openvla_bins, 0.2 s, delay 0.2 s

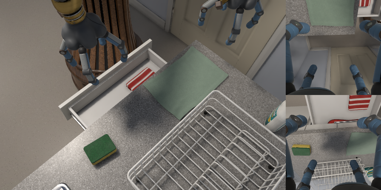R -145 -116 827, 19 53 83, 98 -6 -19, 152, tips 0 -89 179, 82 0 179, 0 82 179, -82 0 179. L 298 -257 896, -2 47 88, -100 -5 0, 151, tips 0 89 179, 82 0 179, 0 -82 179, -82 0 179. Camera 1155, 1 -49 -87

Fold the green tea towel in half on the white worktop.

160 142 137 124 141 123 159 128 133 128 123 128 128 128 123 128 133 128 128 136 157 138 129 129 129 157 128 123 128 122 128 128 128 134 128 134 128 128
